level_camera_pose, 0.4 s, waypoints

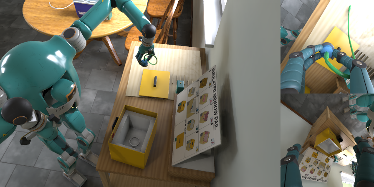R -258 719 395, 25 95 19, -60 0 80, 126, tips 0 -75 146, 12 74 147, -12 74 147. L 30 934 1027, -7 98 16, 90 0 43, 22, tips 0 20 145, 12 -19 146, -12 -20 147. Base. Camera 1942, 0 77 64, 100 0 0
R435680349525595519440500580126t500500500i500500500m500500500 L508734507493598516590500543022t500500500i500500500m500500500 B500500500

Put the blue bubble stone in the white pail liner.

L506728484486598511563500577007t500488495i500509497m500511496
